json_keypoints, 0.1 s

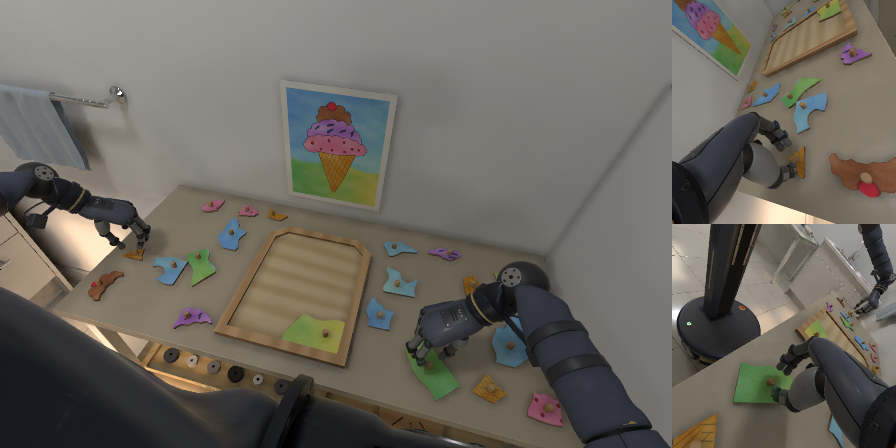R 392 -298 47, 0 0 -100, -35 94 0, 25, tips 15 27 124, 23 67 125, 7 66 125, -10 40 66, -21 39 59. L 488 436 47, 0 -1 -100, -49 87 -1, 25, tips 15 -27 124, 23 -67 125, 6 -67 125, -10 -40 66, -21 -39 60. Base. Camera 62 -170 656, 71 16 -68, 25 -97 4
{"right": {"points": [392.5, -297.8, 166.6, 400.2, -319.1, 46.7, 384.8, -277.3, 46.6], "thumb": [15.1, 27.0, 124.5], "index": [23.4, 66.8, 125.0], "middle": [6.8, 66.3, 125.4], "ring": [-10.4, 40.3, 66.0], "little": [-21.3, 39.4, 59.3]}, "left": {"points": [487.3, 436.5, 167.1, 476.7, 455.2, 47.0, 498.7, 416.2, 47.3], "thumb": [15.3, -26.8, 124.2], "index": [23.4, -66.5, 125.0], "middle": [6.4, -66.7, 125.4], "ring": [-10.3, -40.0, 65.7], "little": [-21.5, -38.8, 59.7]}, "base": [0.0, 0.0, 0.000]}

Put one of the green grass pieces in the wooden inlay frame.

{"right": {"points": [392.4, -299.6, 157.5, 399.9, -320.5, 37.6, 384.7, -279.3, 37.5], "thumb": [15.1, 28.0, 123.9], "index": [23.9, 66.8, 124.7], "middle": [6.8, 66.5, 125.5], "ring": [-10.5, 40.3, 66.2], "little": [-20.9, 39.5, 59.2]}, "left": {"points": [487.1, 436.5, 167.2, 476.6, 455.2, 47.1, 498.6, 416.3, 47.4], "thumb": [15.4, -26.8, 124.2], "index": [23.4, -66.6, 125.0], "middle": [6.4, -66.7, 125.3], "ring": [-10.3, -40.1, 65.8], "little": [-21.3, -38.8, 59.8]}}
